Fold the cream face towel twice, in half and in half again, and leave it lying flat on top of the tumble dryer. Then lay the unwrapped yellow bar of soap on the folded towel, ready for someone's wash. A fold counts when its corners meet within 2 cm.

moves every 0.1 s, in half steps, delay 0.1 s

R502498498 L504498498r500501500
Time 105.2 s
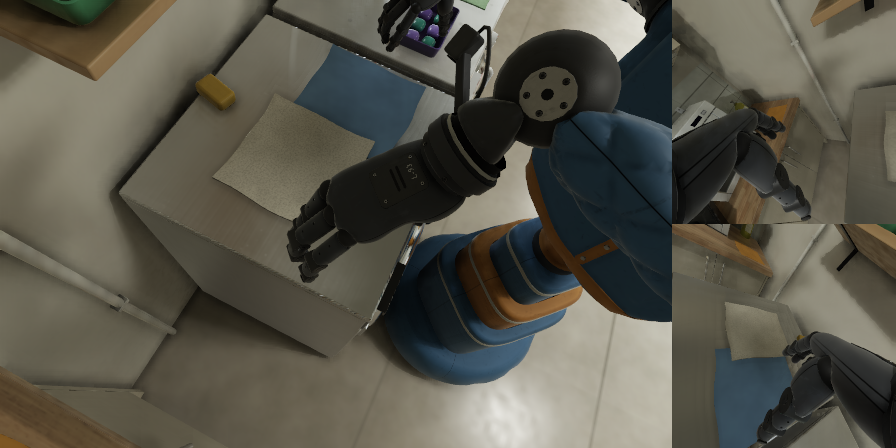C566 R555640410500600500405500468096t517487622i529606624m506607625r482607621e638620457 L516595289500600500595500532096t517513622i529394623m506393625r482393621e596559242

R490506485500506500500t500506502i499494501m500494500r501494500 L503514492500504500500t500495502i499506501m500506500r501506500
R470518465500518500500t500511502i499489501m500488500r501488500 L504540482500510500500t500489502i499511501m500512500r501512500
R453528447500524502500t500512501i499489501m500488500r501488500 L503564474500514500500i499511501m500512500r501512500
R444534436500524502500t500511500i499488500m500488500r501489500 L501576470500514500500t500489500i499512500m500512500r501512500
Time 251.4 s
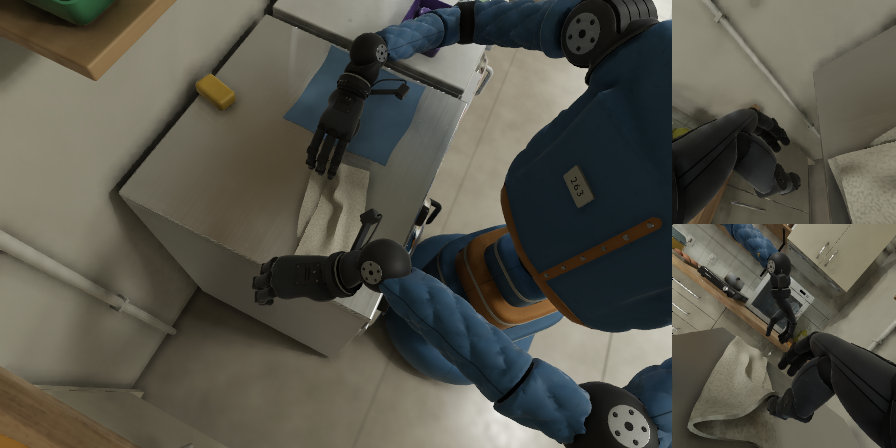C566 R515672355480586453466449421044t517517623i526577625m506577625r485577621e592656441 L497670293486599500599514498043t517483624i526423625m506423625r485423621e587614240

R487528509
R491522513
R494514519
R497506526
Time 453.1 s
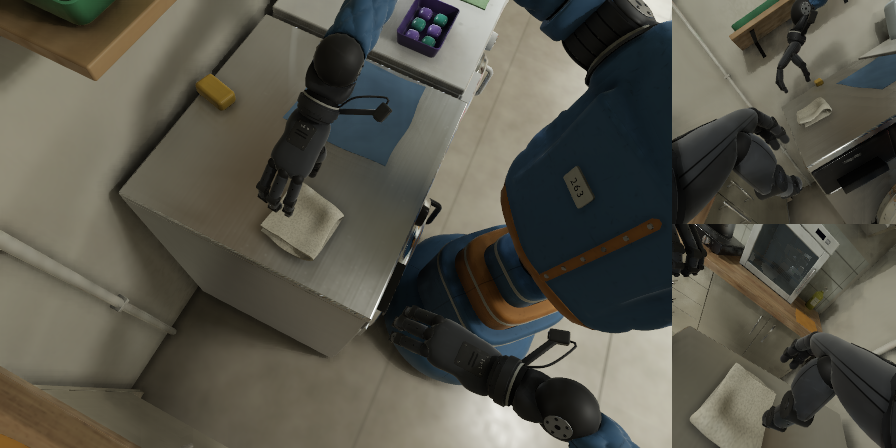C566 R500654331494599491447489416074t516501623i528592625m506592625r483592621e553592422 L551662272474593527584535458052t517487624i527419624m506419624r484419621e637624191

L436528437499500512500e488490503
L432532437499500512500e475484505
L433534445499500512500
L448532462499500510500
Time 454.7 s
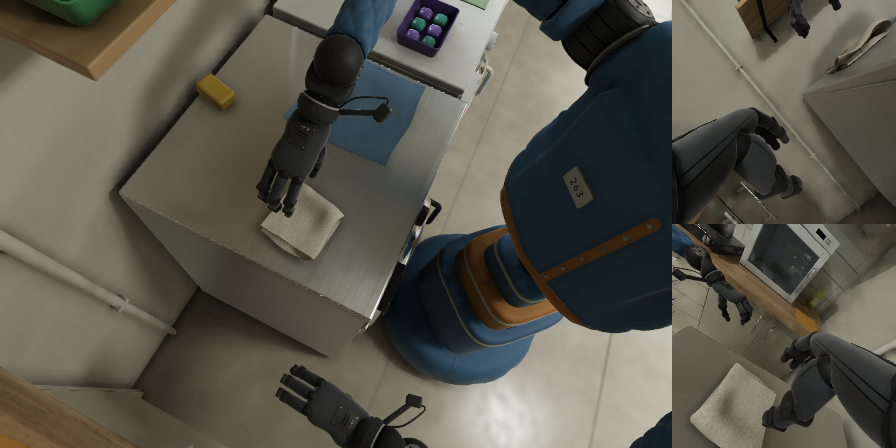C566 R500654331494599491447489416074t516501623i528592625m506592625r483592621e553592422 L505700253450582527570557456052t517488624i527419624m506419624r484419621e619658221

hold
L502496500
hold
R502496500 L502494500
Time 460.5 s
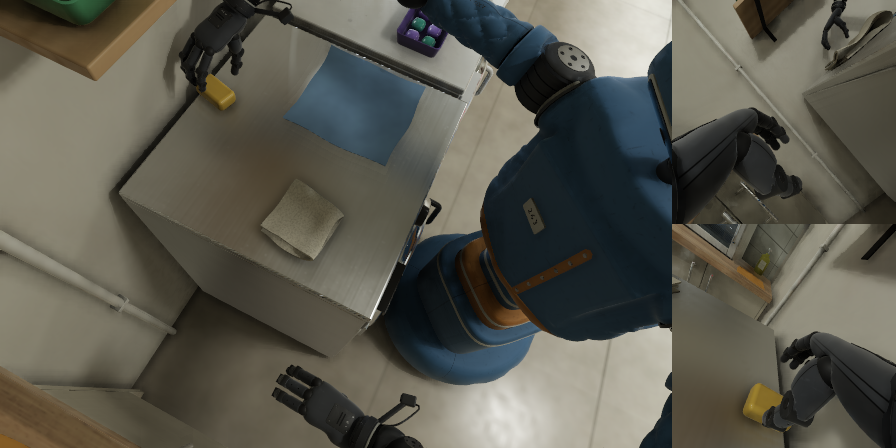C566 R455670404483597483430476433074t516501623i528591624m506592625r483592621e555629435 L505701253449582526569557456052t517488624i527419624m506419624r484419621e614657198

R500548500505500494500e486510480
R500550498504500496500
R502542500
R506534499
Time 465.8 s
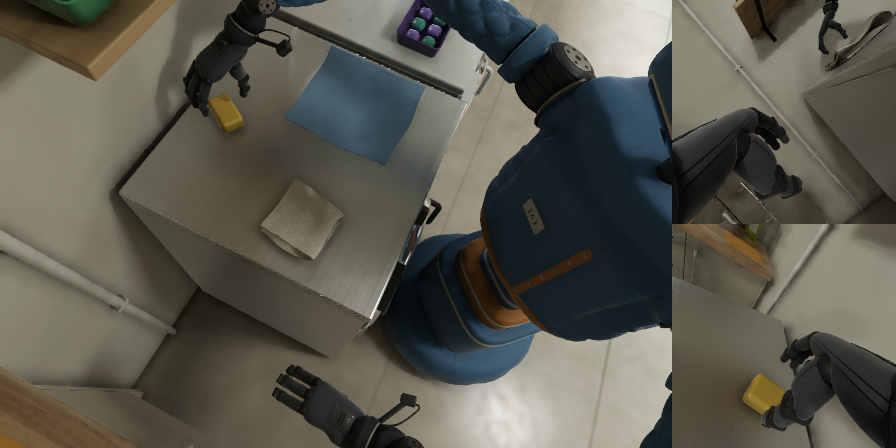C566 R459674391496600497416495446075t516501624i528592625m506592625r483592621e553623432 L505701253449582526569557456052t517488624i527419624m506419624r484419621e614657198

R502546502500502500500
R504540500
R504530500
R504514500
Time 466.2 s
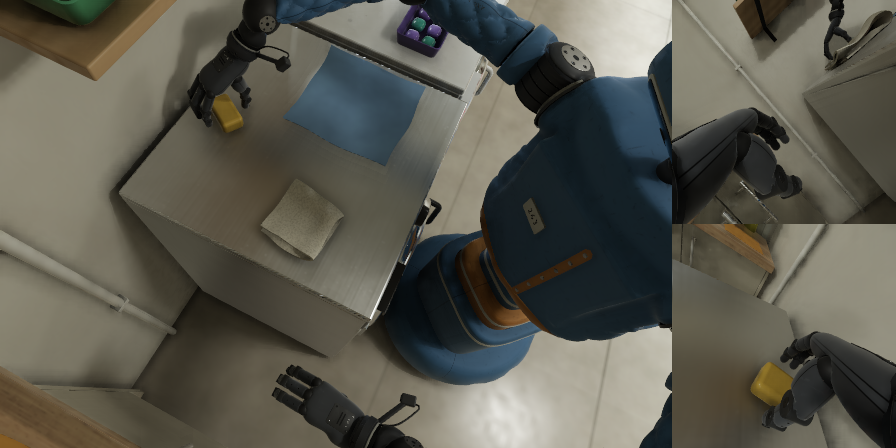C566 R459684392496600497415495447075t516501624i528592625m506592625r483592621e553626432 L505701253449582526569557456052t517488624i527419624m506419624r484419621e614657198

R502502498
hold
hold
Rt500503500i500497500m500497500r500497500
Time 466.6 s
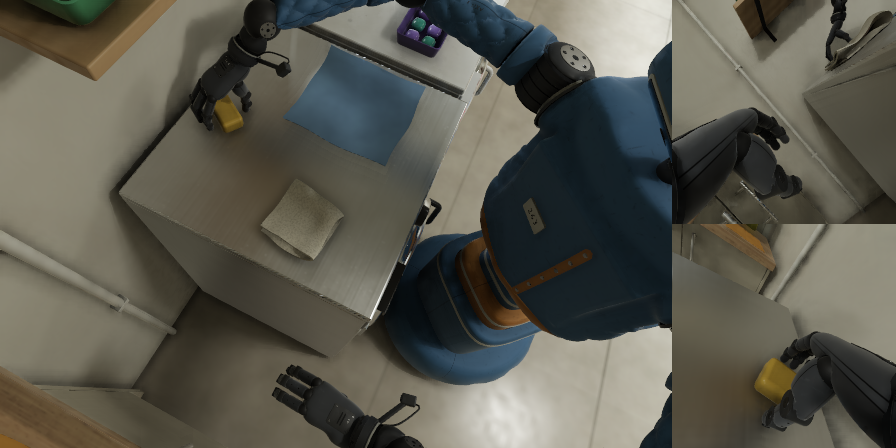C566 R459685392496600497415495447075t516501624i528592625m506592625r483592621e553627432 L505701253449582526569557456052t517488624i527419624m506419624r484419621e614657198

Rt500508500i499492500m500492500r501492500
Rt500512500i499488500m500488500r501488500
Rt500511500i499488500m500488500r501488500
Rt500511500i499488500m500488500r501488500
Rt500510500i499493500m500490500r501493500
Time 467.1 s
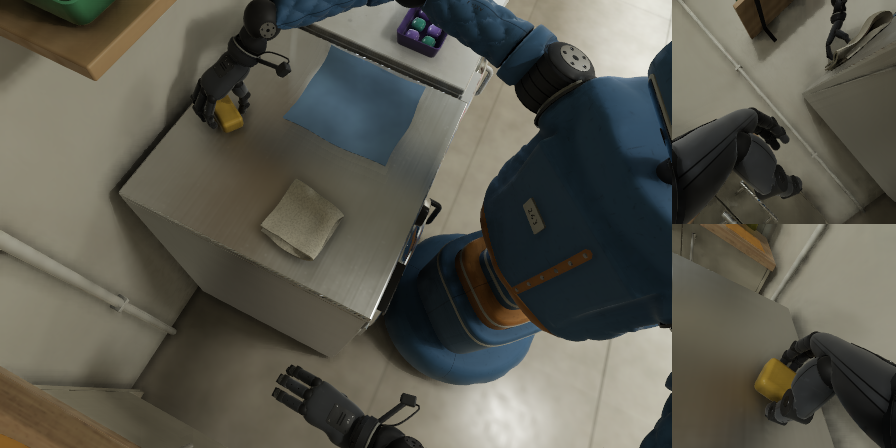C566 R459685392496600497415495447050t517513624i526579625m506579625r485579621e553627432 L505701253449582526569557456052t517488624i527419624m506419624r484419621e614657198

Rt500498500i500499500m500499500r500499500
Rt501506499i500498499r500499500
Rt501514498i500494499m500499499
Rt501519497i499491498m500496498r500498499
Ri499490499r500497499
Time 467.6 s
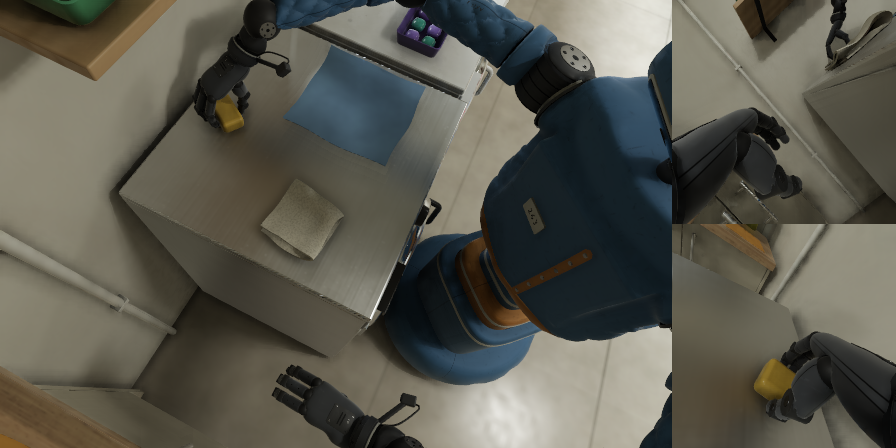C566 R459685392496600497415495447046t517514624i526577625m506577625r485576621e553627432 L505701253449582526569557456052t517488624i527419624m506419624r484419621e614657198

Rt501519497i499488498m500493499
Rr500498500
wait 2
R511470495500494500500
R517444488500488500500
R529430469500484502500
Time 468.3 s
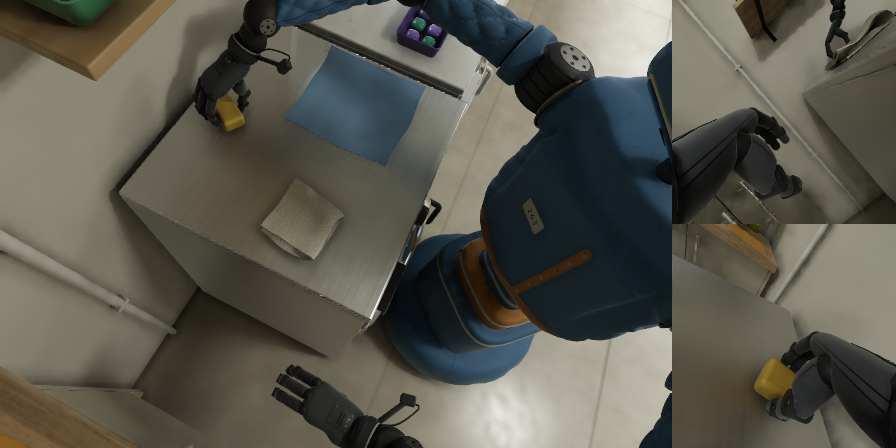C566 R460682391496600497417495444045t516515623i526576625m506576625r485576621e553626433 L505701253449582526569557456052t517488624i527419624m506419624r484419621e614657198

R542436448500484500500e508470503
R549456433500484500500
R553476421500484500500
R553490417500484500500
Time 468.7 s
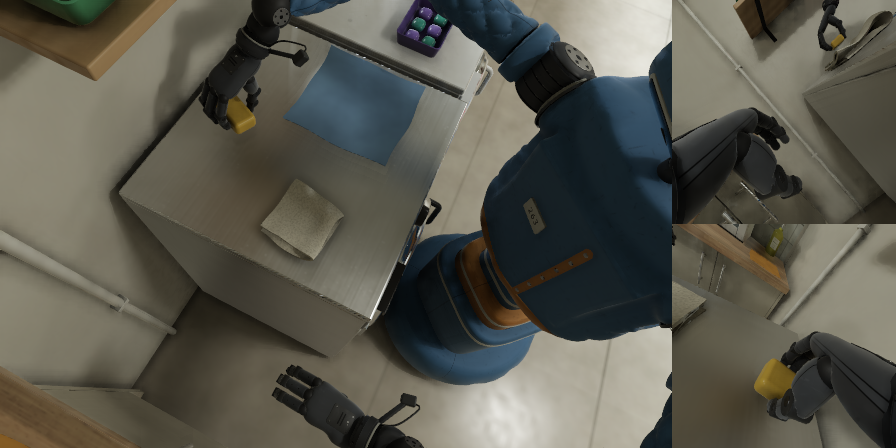C566 R470671377496600496425495434045t516515623i526576625m506576625r485576621e556621435 L505701253449582526569557456052t517488624i527419624m506419624r484419621e614657199

R551488415500484500500
R553488417500484500500e488484483
R555488417500484500500
R555488415500484500500
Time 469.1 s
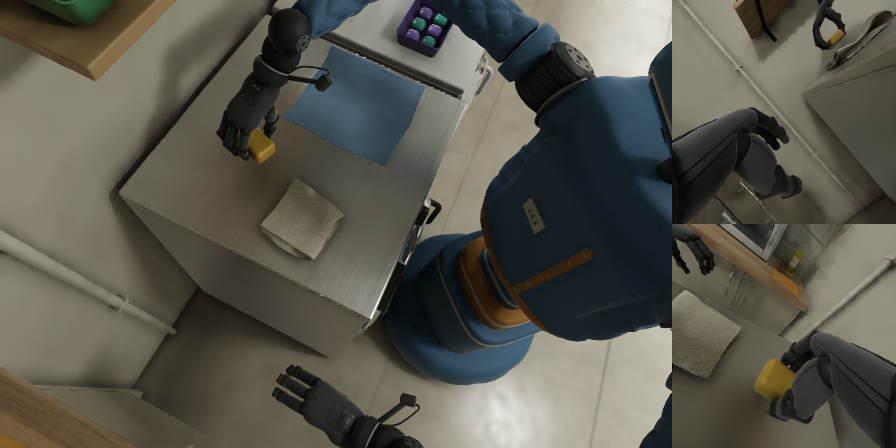C566 R479670361496600496433494426045t516515623i526576625m506576625r485576621e555619433 L505701253449582526569557456052t517488624i527419624m506419624r484419621e614657199

R553490417500484500500
R553490417500484498500e482484464
R553492417500486500500e480480462
R553500421500492500500e480484464
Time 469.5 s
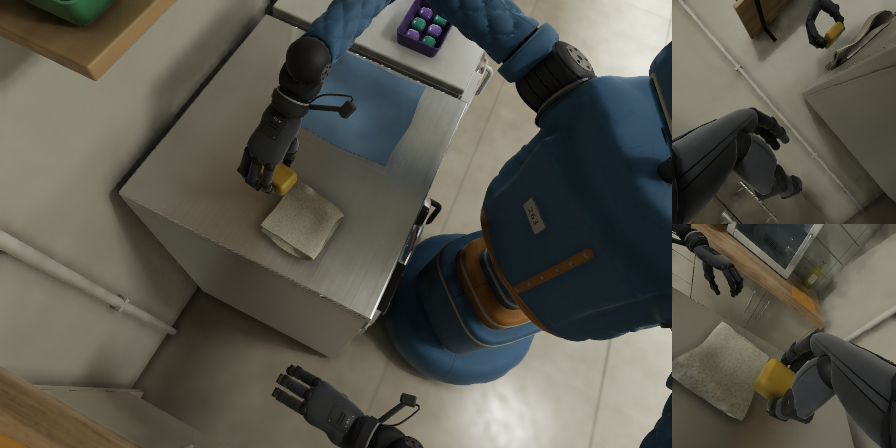C566 R490668343497600496442495419045t516515623i526576625m506576625r485576621e552616428 L505701253449582526569557456052t517488624i527419624m506419624r484419621e614657199

R552514431e481490466
R539524452498498500500e485498474
R527530475e490506485
R515520492
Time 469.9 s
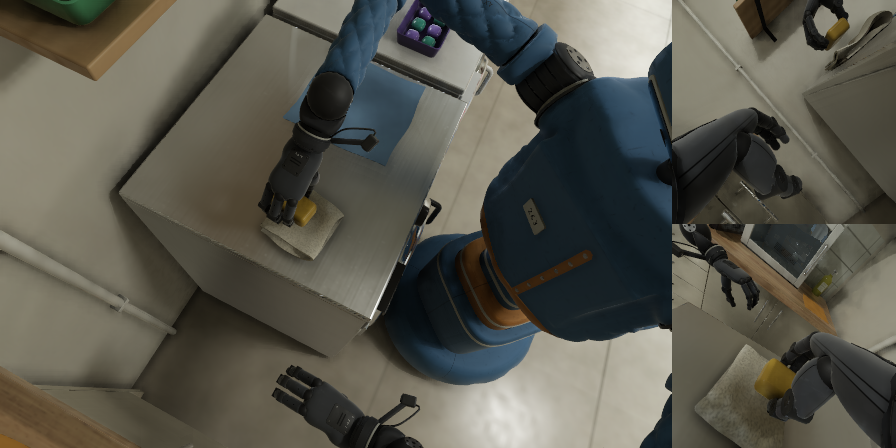C566 R499673330497600496444495417045t516515623i526576625m506576625r485576621e548613422 L505701253449582526569557456052t517488624i527419624m506419624r484419621e614657198

hold
hold
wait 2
R502498502
hold
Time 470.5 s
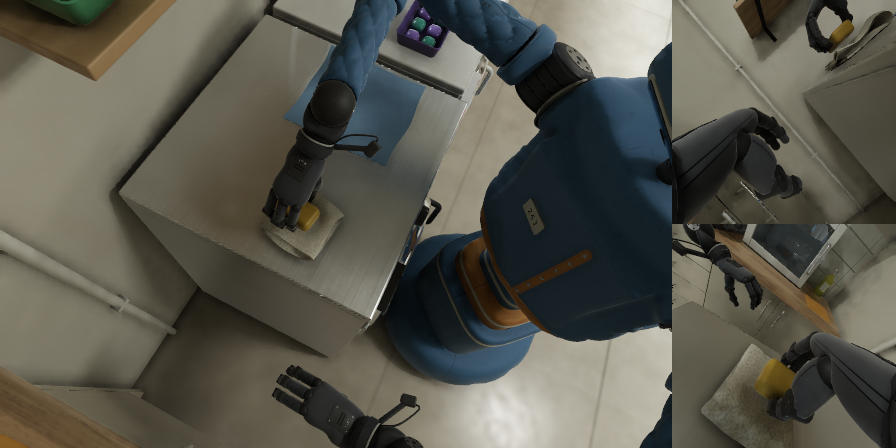C566 R501675330497600495444495417045t516515623i526576625m506576625r485576621e548614422 L505701253449582526569557456052t517488624i527419624m506419624r484419621e614657198

R502498502
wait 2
R502496500
R502498500
R502506500
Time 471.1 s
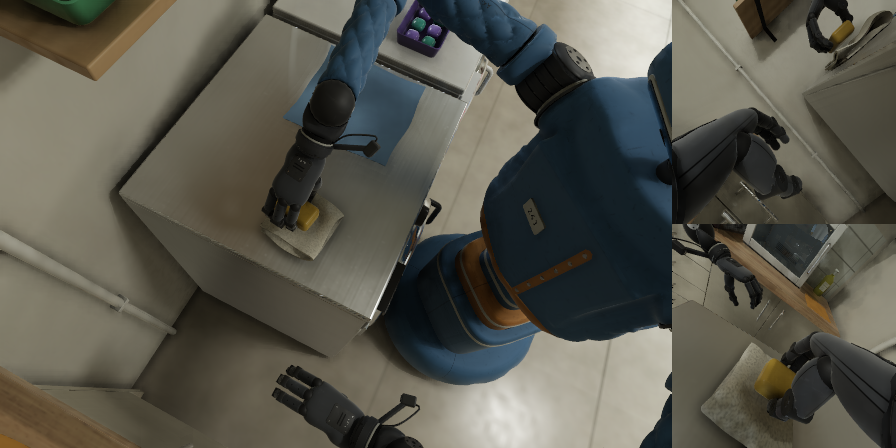C566 R500675330497600495444495417045t516515623i526576625m506576625r485576621e548614422 L505701253449582526569557456052t517488624i527419624m506419624r484419621e614657198

R502516500
R502522502
R502520502
R502508500
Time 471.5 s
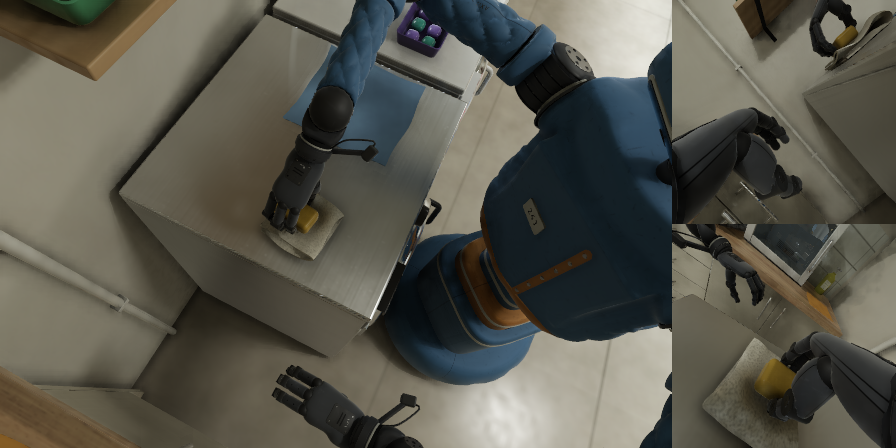C566 R500680330497600495444495417045t516515623i526576625m506576625r485576621e547616422 L505701253449582526569557456052t517488624i527419624m506419624r484419621e614657198

hold
hold
R502498500
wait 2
Rt501510499i500495499m500497499r500499500
Rt500501500i500499500m500499500r500500501
Rt500499500i500501500m500501500r500501500
Rt500499500i500502500m500502500r500502500
Rt500499500i500502500m500503500r500503499
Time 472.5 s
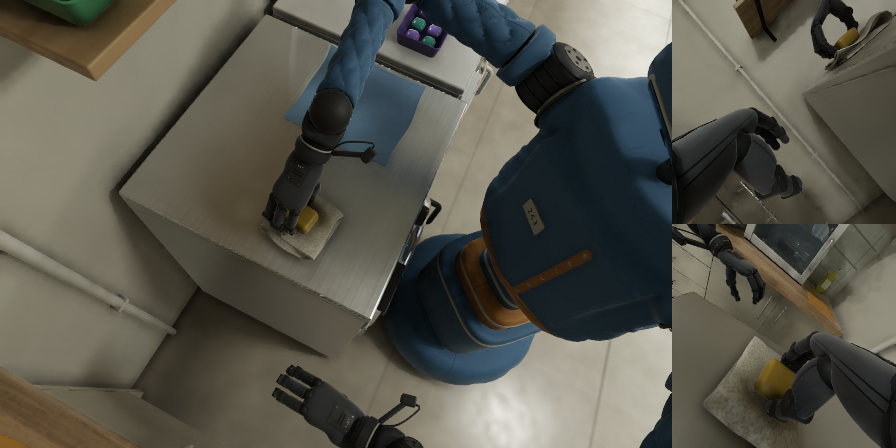C566 R500680330497600495444495417049t516512624i526577625m506577625r485577621e547617421 L505701253449582526569557456052t517488624i527419624m506419624r484419621e614657198

Rt500498500i500503500m500503500r500504500
Rt500493500i501508500m500508500r499508500
hold
Rt500497500
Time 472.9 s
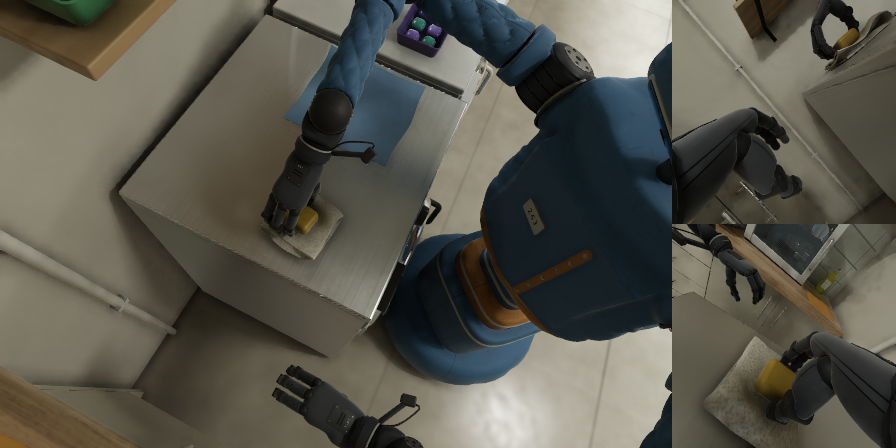C566 R500680330497600495444495417061t516507624i527584625m506584625r484585621e547617421 L505701253449582526569557456052t517488624i527419624m506419624r484419621e614657198

hold
R504484500
R502458500
R506430503e508472501
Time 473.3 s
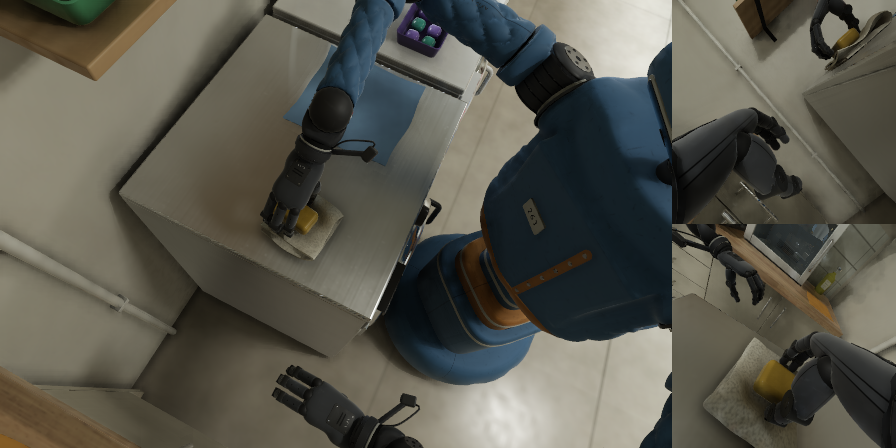C566 R500676330497600495444495417062t516507624i527586625m506586625r484586621e548615422 L505701253449582526569557456052t517488624i527419624m506419624r484419621e614657198

R513410509
R526406519
R541416532
R554426544
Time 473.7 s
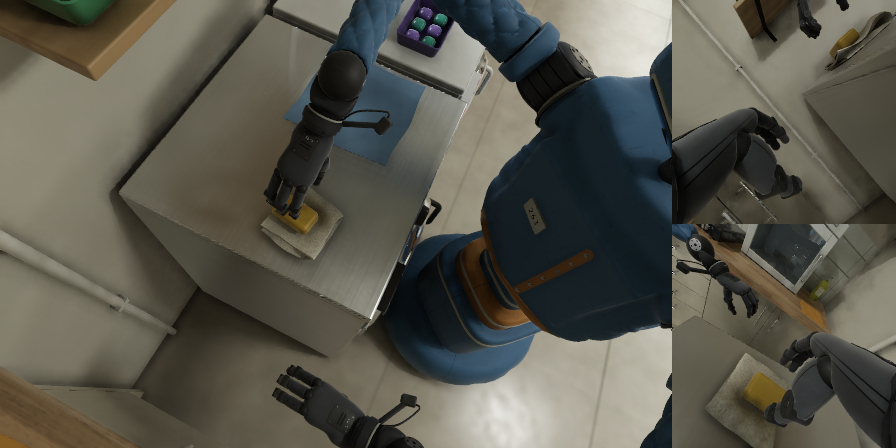C566 R505658334497600495444494417062t516507624i527586625m506586625r484586621e553610427 L505701253449582526569557456052t517488624i527419624m506419624r484419621e614657199

R561438551e541492547
R559448549
R552458542
R537472528
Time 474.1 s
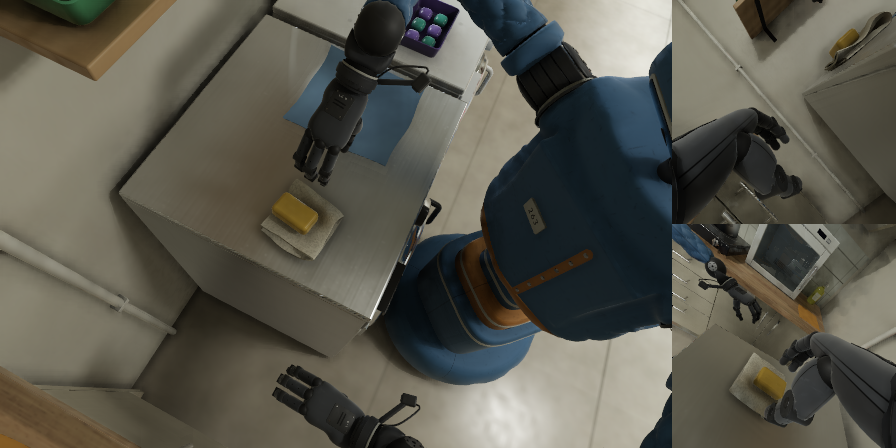C566 R517647344497600495444494417062t516507624i527586625m506586625r484586621e562610438 L505701253449582526569557456052t517488624i527419624m506419624r484419621e614657199

R517488512
R506496503
hold
hold
L484490502495506506500
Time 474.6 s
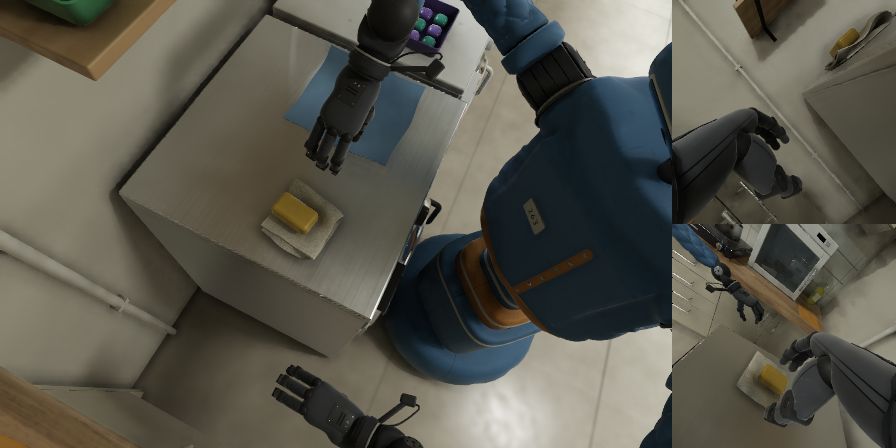C566 R519645346497600495444495417062t516507624i527586625m506586625r484586621e564610439 L505701253449582526569557456052t517488624i527419624m506419624r484419621e614657199

L465486504491512511500
L451486503491516513500
L433478503488518515500
L429478505488520517500
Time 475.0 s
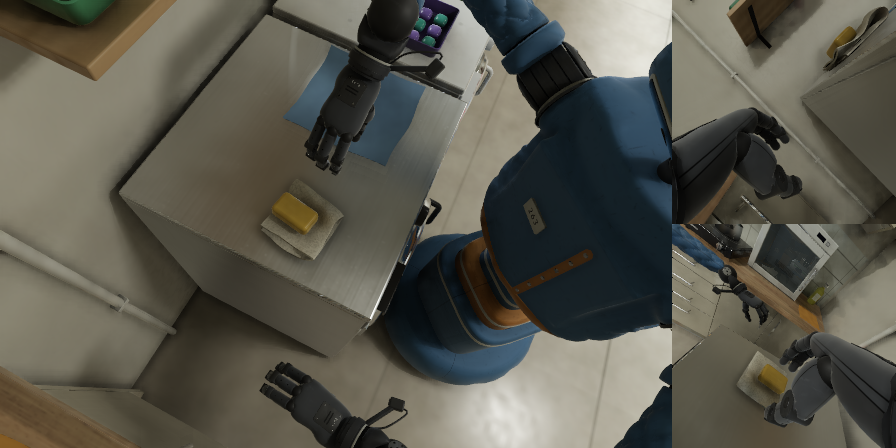C566 R519645346497600495444495417062t516507624i527586625m506586625r484586621e564610439 L496698253446580527560559446052t517488624i527419624m506419624r484419621e607669210

L435478505488520517500
L455484503488516515500
L482490502493508509500
L498494500
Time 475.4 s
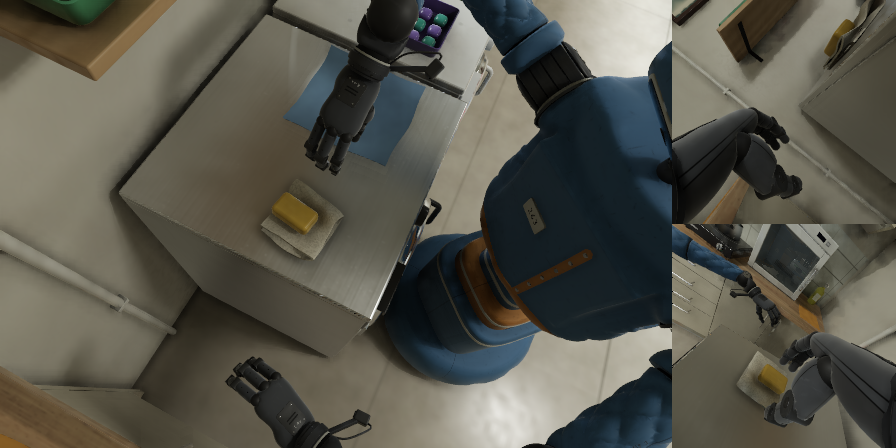C566 R519645346497600495444495417062t516507624i527586625m506586625r484586621e564610439 L483695254441576528546560435052t517488624i527419624m506419624r484419621e597668222

hold
hold
hold
hold
L504498500
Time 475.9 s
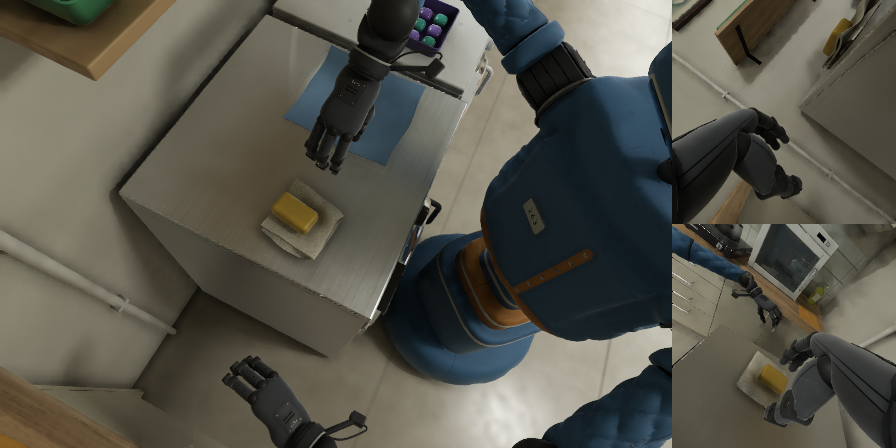C566 R519645346497600495444495417062t516507624i527586625m506586625r484586621e564610439 L483695254441575528545560434052t517488624i527419624m506419624r484419621e597668222

hold
L502498500
L502496500
hold
R500498498t500499500i500502500m500502500r500502500
R489512489t500497500i500503500m500503500r500503500
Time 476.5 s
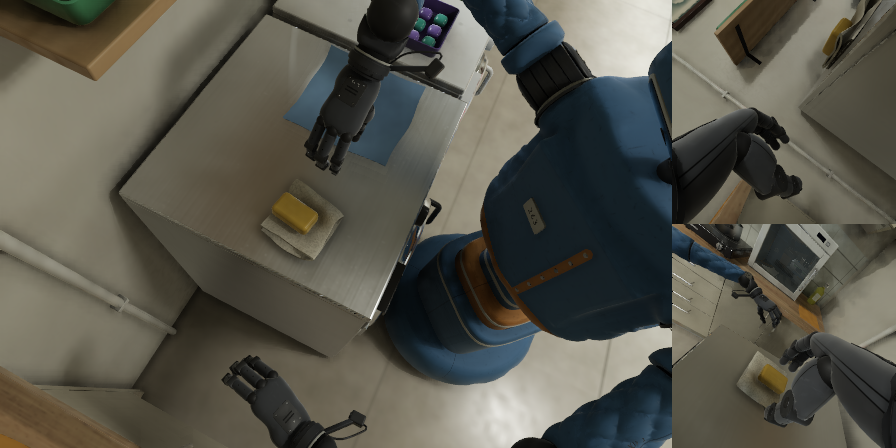C566 R519645346497600495444495417063t516507624i527586625m506586625r484586621e563610439 L483695254441575528546560434052t517488624i527419624m506419624r484419621e596668222

R474528477m500503500
R463540466
R456546461e462494456
R454550459
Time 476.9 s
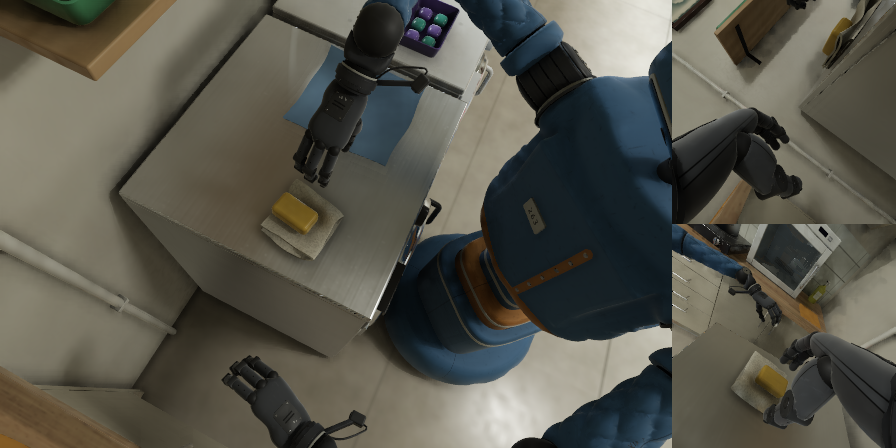C566 R512652340498600496444495417068t516504624i527589625m506589625r484589621e557609433 L483695254441576528546560434052t517488624i527419624m506419624r484419621e596668222

R454550459
R460558464
R465564470
R480568482e475518469
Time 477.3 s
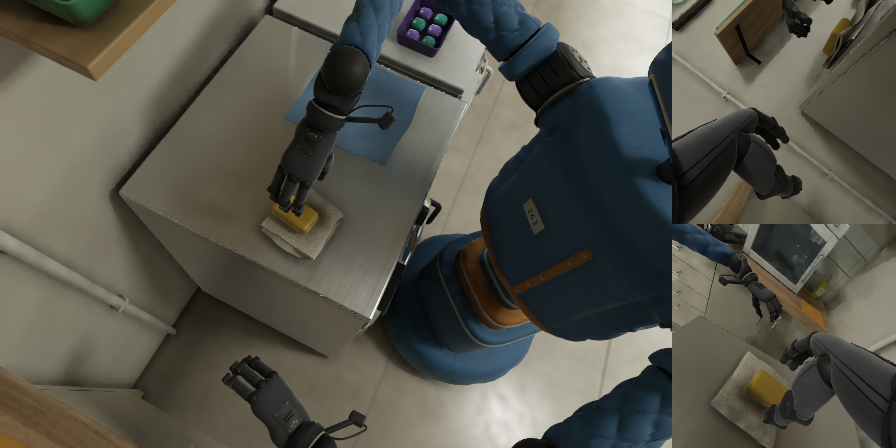C566 R502665332498600496444495417068t516504624i527589625m506589625r484589621e550612424 L483695254441575528546560434052t517488624i527419624m506419624r484419621e596668222

R493566493
R500554498
R502540500
R502520500
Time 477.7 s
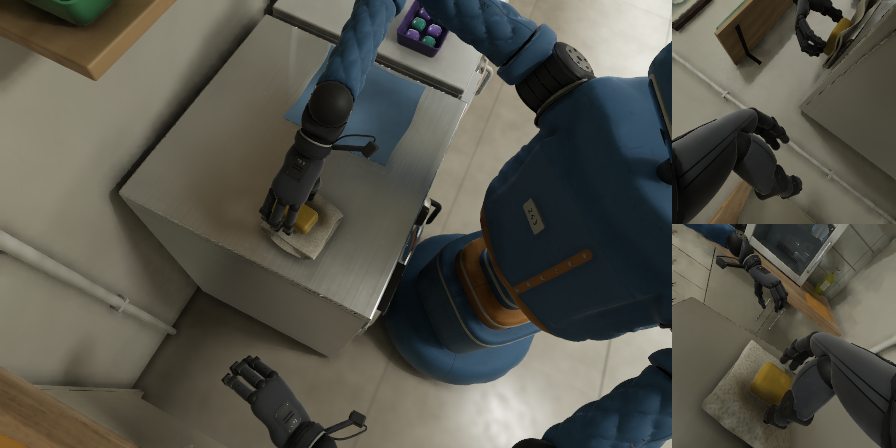C566 R500677330497600496444495417068t516504624i527589625m506589625r484589621e548615422 L483695254441575528546560434052t517488624i527419624m506419624r484419621e597668222

hold
hold
Rt501502500i500497500m500498500r500498500
Rt501508500i499492500m500492500r501493500
Rt500512500i499487500m500488500r501489500
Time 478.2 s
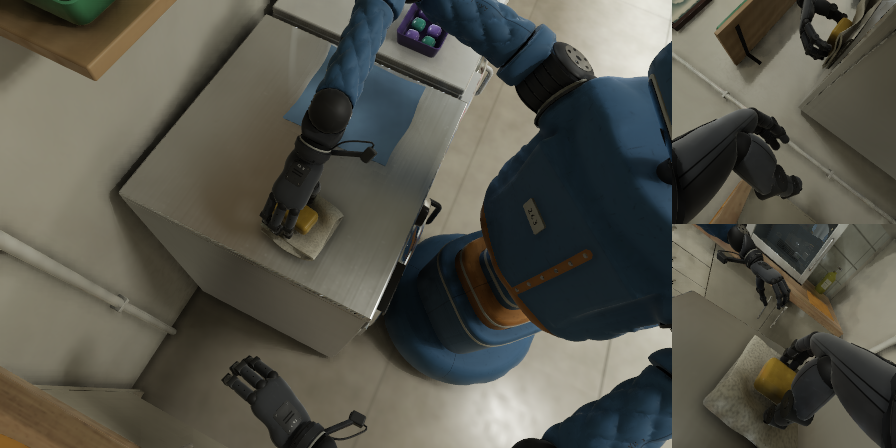C566 R500680330497600495444495417068t516504624i527588625m506589625r484589621e547616422 L483695254441575528546560434052t517488624i527419624m506419624r484419621e596668222

Rt500512500i499488500m500488500r501488500
Rt500511500i499489500m500489500r501488500
Rt500498500i500501500m500495500r500495500
Rt500504499i500497499m500498499
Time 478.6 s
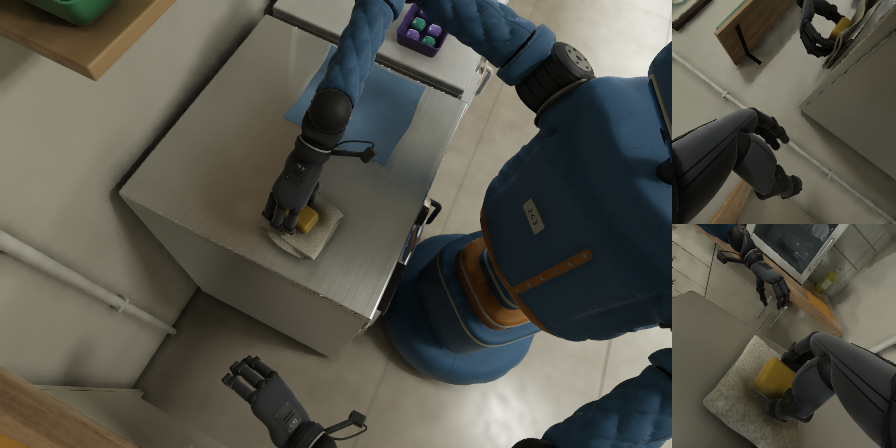C566 R500680330497600495444495417046t517513624i526576625m506576625r485575622e547616422 L483695254441575528546560434052t517488624i527419624m506419624r484419621e596668222

R502492500t501513499i499493499m500497499r500497499
R502474500t501521497i499489498m500495498r500496499
R496456504
R474456517t501521496i499489498m500494498r500497499
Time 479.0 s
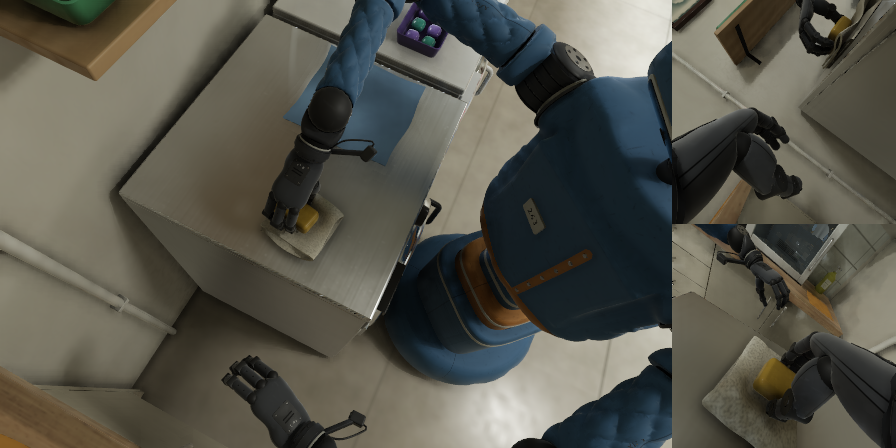C566 R500677331497600495444495417045t517513624i526575625m506575625r485574621e548615422 L483695254441575528546560434052t517488624i527419624m506419624r484419621e596668222

R450468531t501521497
R439486540
R437498542m500494499e491514491
R435504541e489514487
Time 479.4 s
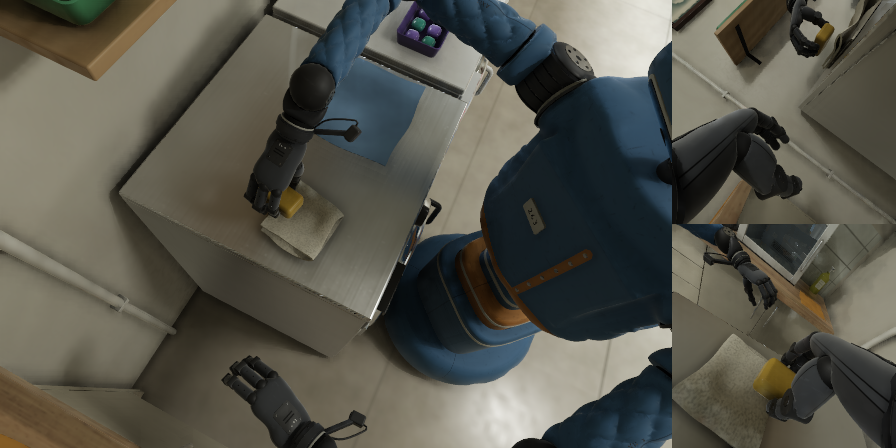C566 R490672336497600495444495417045t517514624i526575624m506575624r485574621e548616423 L483695254441575528546560434052t517488624i527419624m506419624r484419621e596668222

R435504541
R437506542
R439508540
R453526529
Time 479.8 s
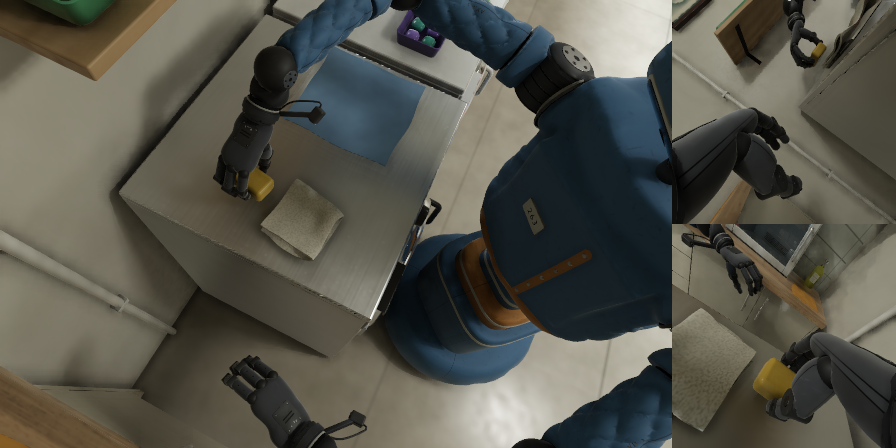C566 R474675347498600495444495417045t517514624i526575624m506575625r485574621e545622420 L483695254441576528546560434052t517488624i527419624m506419624r484419621e597668222

R468542521
R485542510
R498530502
R504516498
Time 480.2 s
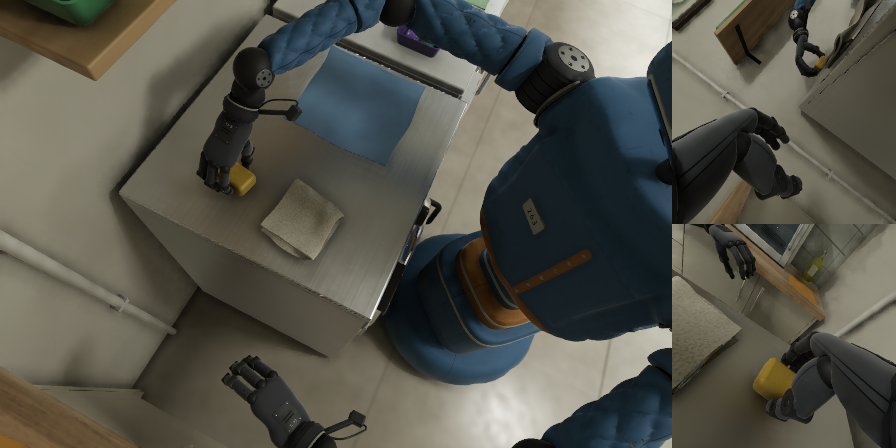C566 R467683351498600495444495417045t517514624i526575624m506575625r485574621e543626418 L483695254441576528546560434052t517488624i527419624m506419624r484419621e597668222

hold
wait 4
R504494498
hold
R504494498
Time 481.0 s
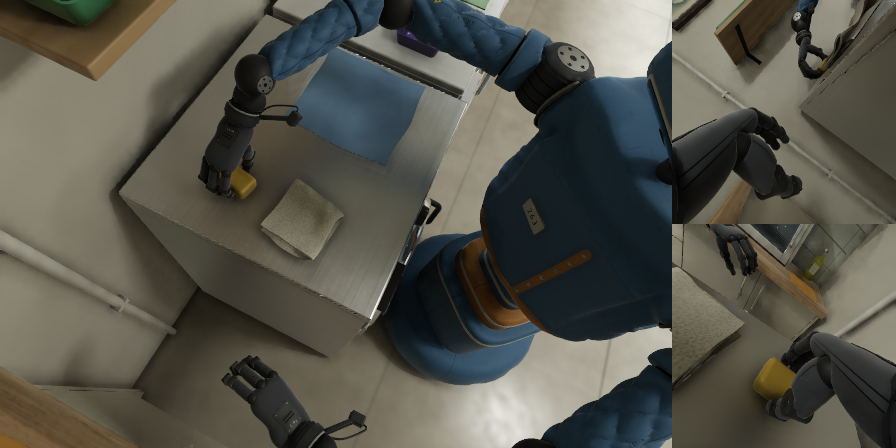C566 R468685350497600495444495417045t517514624i526575624m506575625r485574621e543628418 L483695254441575528546560434052t517488624i527419624m506419624r484419621e597668222

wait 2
Rt501516498i499492499m500495499r500498500
Rt500505500i500497500m500498500r500499500
Rt500499500i500501500m500501500r500501500
Rt500499500i500501500m500501500r500501500
Rt500499500i500502500m500502500r500502500
Rt500498500i500502500m500503500r500503500
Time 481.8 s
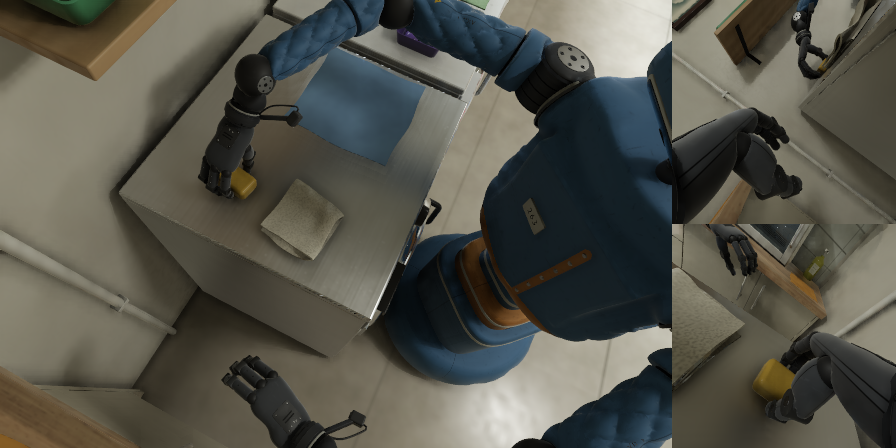C566 R468685350497600495444495417049t517511624i526577625m506576625r485575621e543627418 L483695254441575528546560434052t517488624i527419624m506419624r484419621e597668222

Rt500495500i501506500m500507500r499507500
Rt500495500i501507500m500508500r499509500
Rt500498500
hold
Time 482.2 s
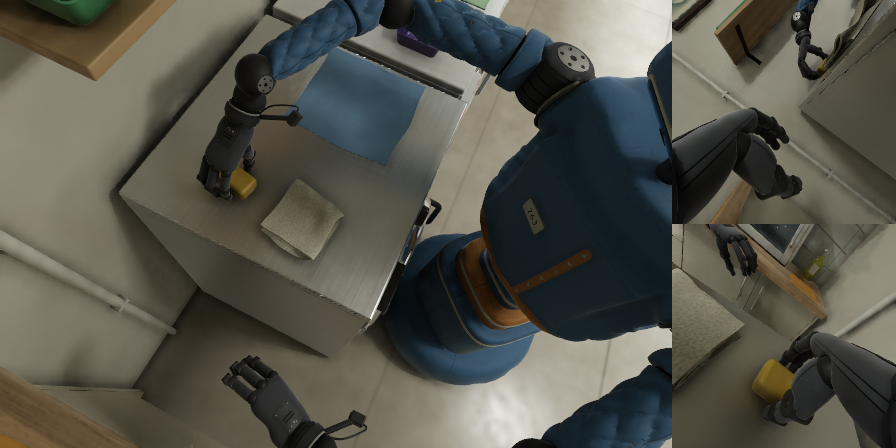C566 R468685350497600495444495417061t516507624i527584625m506584625r484584621e543627418 L483695254441575528546560434052t517488624i527419624m506419624r484419621e596668222

R504494500t500501500i500501500
R502472498504500498500e494482483
R504446496509500495500t500501500
R516432484511500493500
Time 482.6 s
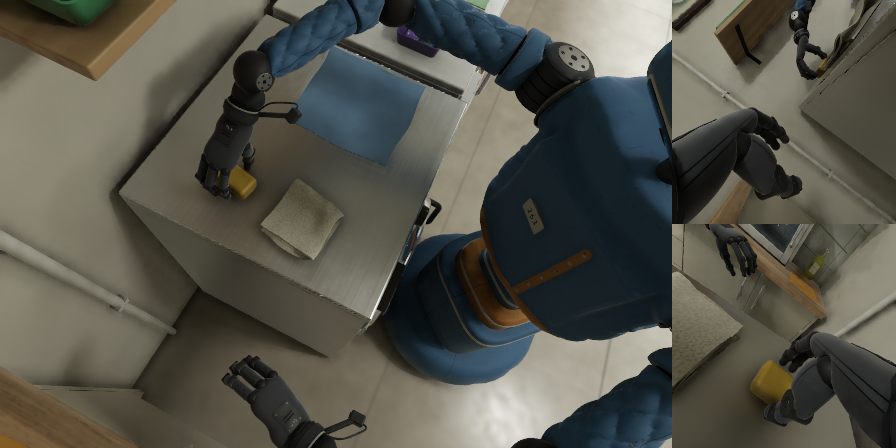C566 R468679350499600498444498417061t517508624i527585625m506585625r484585621e543623416 L483695254441575528545560434052t517488624i527419624m506419624r484419621e596668222

R531440469511500493500
R547460453511500495500
R558482442509500493500e498470478
R563494436509498493500e493474469
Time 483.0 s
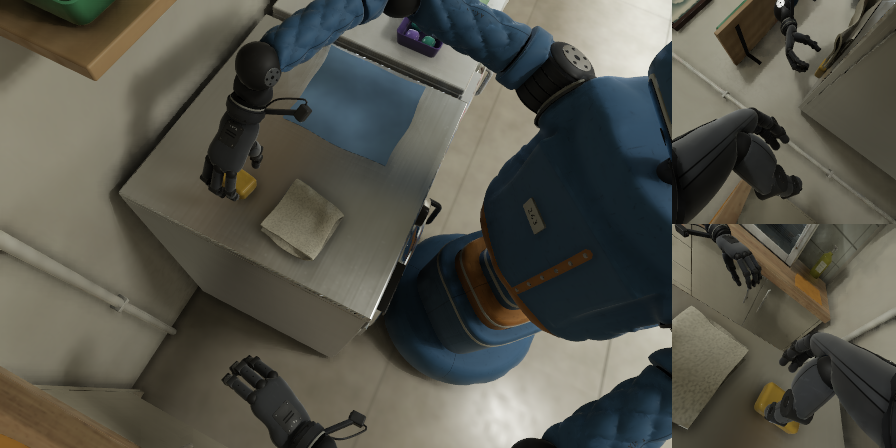C566 R477671341504600506444507417060t517508624i527585625m506585625r484585621e543616412 L483695254441575528546560434052t517488624i527419624m506419624r484419621e596668222

R563496436511498493500e494474465
R563498436511500493500
R561498440509500495500
R552498449509500495500
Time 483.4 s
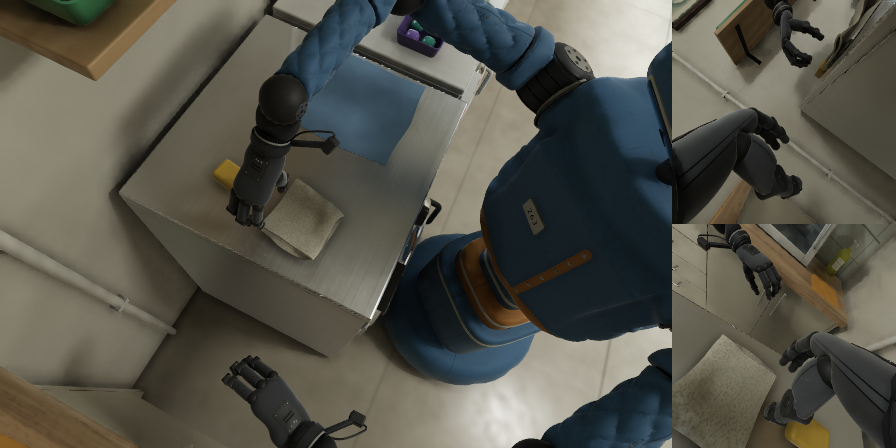C566 R490671328508599513445516418060t517508624i527585625m506585625r484585621e542610406 L483695254441575528546560434052t517488624i527419624m506419624r484419621e596669222

R540496462509500493500
R522496478
R509498493
hold
